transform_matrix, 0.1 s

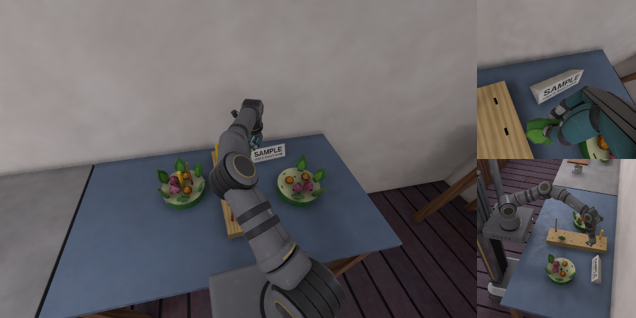R 606 -42 145, -10 41 -91, 37 -83 -42, 4, tips 13 30 104, 18 46 105, 3 47 106. Base. Camera 17 141 746, 66 -15 -74, -23 -97 0
matrix: 0.924 0.370 -0.100 0.606 0.377 -0.830 0.411 -0.042 0.069 -0.418 -0.906 0.145; gripper: 0.004; thumb: 0.013 0.030 0.104; index: 0.018 0.046 0.105; middle: 0.003 0.047 0.106
base: 0.000 0.000 0.000

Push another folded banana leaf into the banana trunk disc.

matrix: 0.814 0.551 -0.183 0.598 0.576 -0.729 0.369 -0.059 0.070 -0.406 -0.911 0.147; gripper: 0.000; thumb: 0.013 0.039 0.102; index: 0.017 0.042 0.104; middle: 0.003 0.044 0.104
